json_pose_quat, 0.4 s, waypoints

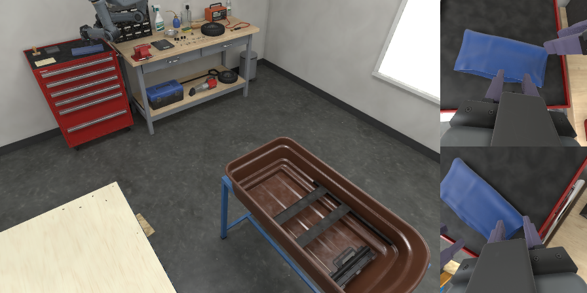R 539 -29 1049, 42 14 -90, 33 -94 1, 39. L 493 99 1050, 56 -33 -76, -51 -86 0, 39. Base. Camera -1779 1496 2049, 40 -62 -68, -84 -55 0
{"right": {"position": [0.539, -0.029, 1.049], "rotation": [0.035, -0.961, -0.163, -0.222], "gripper": 0.039}, "left": {"position": [0.493, 0.099, 1.050], "rotation": [0.090, 0.905, -0.246, 0.335], "gripper": 0.039}, "base": [0.000, 0.000, 0.000]}

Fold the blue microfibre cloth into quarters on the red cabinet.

{"right": {"position": [0.541, -0.031, 1.047], "rotation": [0.036, -0.960, -0.166, -0.222], "gripper": 0.036}, "left": {"position": [0.460, 0.036, 1.047], "rotation": [0.093, 0.902, -0.249, 0.339], "gripper": 0.036}}
